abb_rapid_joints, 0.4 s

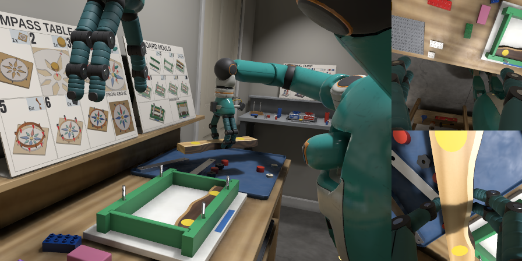R joints 80 87 -55 116 99 -92 -83, 414 -316 988, -1 0 -100, -68 74 0, 39, tips 0 -27 145, 12 30 146, -12 28 146. L joints 115 79 -66 83 -72 116 -54, 470 337 1196, -1 0 -100, 0 -100 0, 126, tips 0 75 145, 12 -74 147, -12 -74 147. Torso joints 457. Base. Camera 298 702 1218, 19 -96 -19, -98 -20 5
T_ROB_R: MoveAbsJ [79.6,87.1,-54.5,116.2,99.2,-92.5,-83.2], vmax, fine, tool0;
T_ROB_R: g_MoveTo 39.1;
T_ROB_R: Set_thumb [0.0,-27.2,144.5];
T_ROB_R: Set_index [11.5,29.8,146.1];
T_ROB_R: Set_middle [-11.5,28.2,146.3];
T_ROB_L: MoveAbsJ [115.4,79.1,-66.1,83.4,-71.5,115.8,-54.0], vmax, fine, tool0;
T_ROB_L: g_MoveTo 126.1;
T_ROB_L: Set_thumb [0.0,75.1,145.4];
T_ROB_L: Set_index [11.5,-74.1,146.5];
T_ROB_L: Set_middle [-11.5,-74.1,146.5];
Set_torso [457.3];
Set_base [0.0,0.0,0.0];

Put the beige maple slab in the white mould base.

T_ROB_R: MoveAbsJ [85.0,72.4,-55.5,113.4,95.6,-97.2,-85.4], vmax, fine, tool0;
T_ROB_R: g_MoveTo 24.1;
T_ROB_R: Set_thumb [0.0,5.3,129.3];
T_ROB_R: Set_index [11.5,3.5,138.0];
T_ROB_R: Set_middle [-11.5,0.8,136.8];
T_ROB_L: MoveAbsJ [115.5,79.2,-66.0,83.4,-71.5,115.8,-54.0], vmax, fine, tool0;
Set_base [-0.1,-0.2,0.0];
